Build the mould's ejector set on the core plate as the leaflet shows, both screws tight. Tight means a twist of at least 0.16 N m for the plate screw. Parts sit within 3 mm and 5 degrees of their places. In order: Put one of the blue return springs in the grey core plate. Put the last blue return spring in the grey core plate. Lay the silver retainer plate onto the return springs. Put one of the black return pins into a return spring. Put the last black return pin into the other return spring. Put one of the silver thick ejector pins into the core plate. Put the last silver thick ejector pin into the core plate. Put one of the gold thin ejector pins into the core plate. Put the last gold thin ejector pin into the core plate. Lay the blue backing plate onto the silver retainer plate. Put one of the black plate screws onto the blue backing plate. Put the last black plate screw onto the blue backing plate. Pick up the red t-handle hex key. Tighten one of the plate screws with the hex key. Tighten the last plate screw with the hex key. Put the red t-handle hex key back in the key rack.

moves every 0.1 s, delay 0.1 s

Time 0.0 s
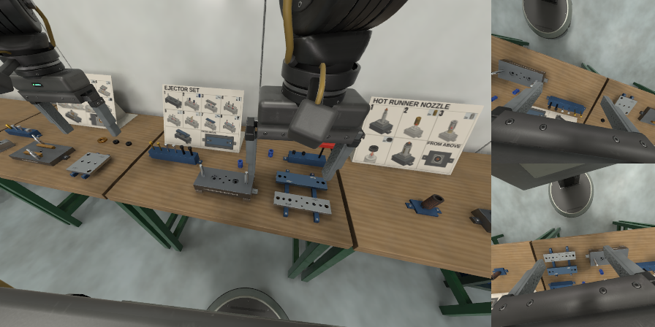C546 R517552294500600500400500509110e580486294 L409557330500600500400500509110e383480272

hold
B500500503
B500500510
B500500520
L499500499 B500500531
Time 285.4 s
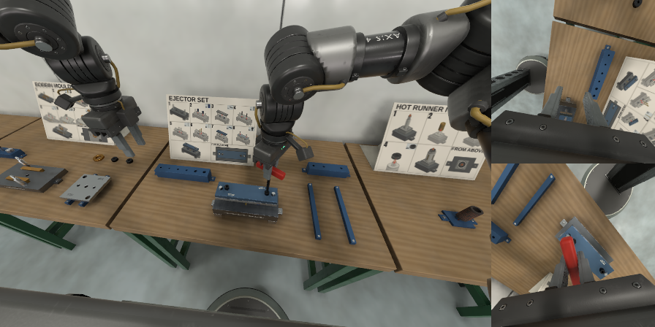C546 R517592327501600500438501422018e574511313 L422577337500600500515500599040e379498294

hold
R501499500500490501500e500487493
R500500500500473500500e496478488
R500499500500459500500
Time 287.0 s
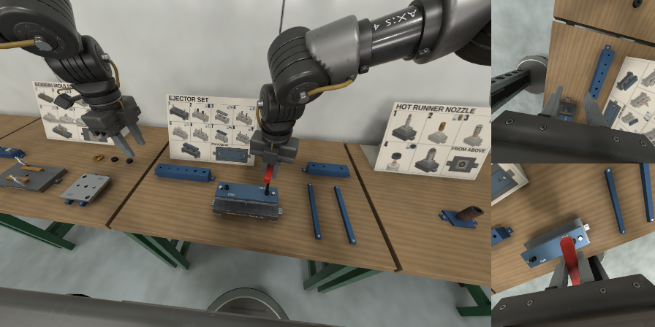C546 R517592327500600500597500474018e571499306 L422576337500600500515500599040e379498294

R500499500500452500500
R499499500500453500500
R500499500500453500500
R500499499500453500500e495492494
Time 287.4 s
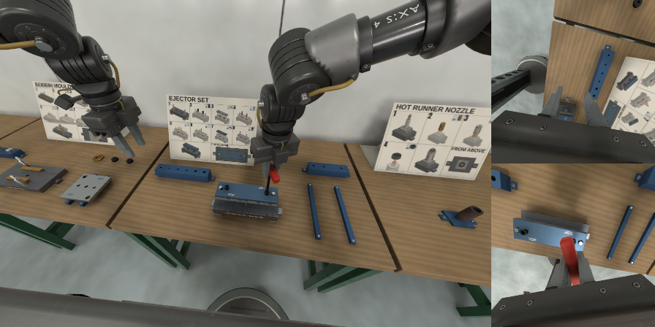C546 R517592327500600500593500537018e570496304 L422577337500600500515500599040e379498294

R501500499500452500500
R500500499500462500500
R500499500500479500500
hold
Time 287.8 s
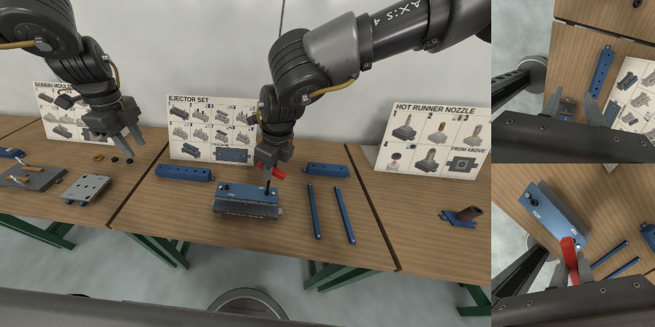C546 R517592327500600500559500581018e568494302 L422577337500600500515500599040e379498294

hold
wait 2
R500500499
R500501499
R500502500
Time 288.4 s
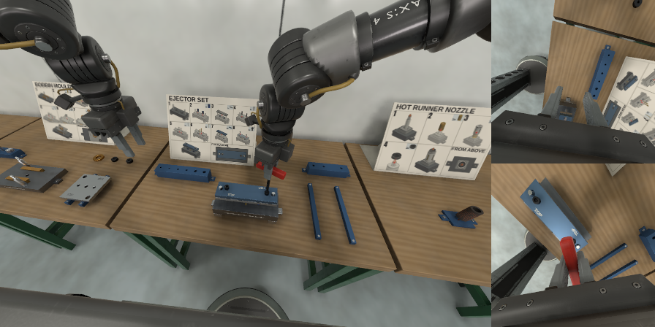C546 R517592327500600500557500582018e568493302 L422577337500600500515500599040e379498294

R500503500
hold
hold
hold
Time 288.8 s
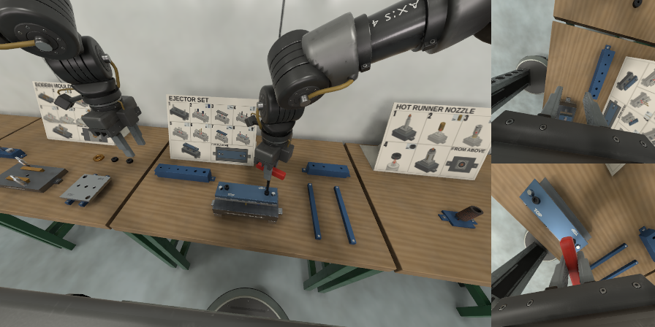C546 R517593327501600500557500582018e568494303 L422577337500600500515500599040e379498294

hold
R500501500
hold
R500501499
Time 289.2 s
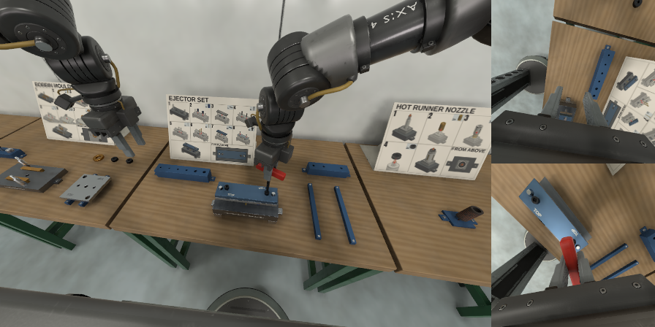C546 R517593327501600500557500582018e568494303 L422577337500600500515500599040e379498294

R500501499
R500502500
R500502500
hold
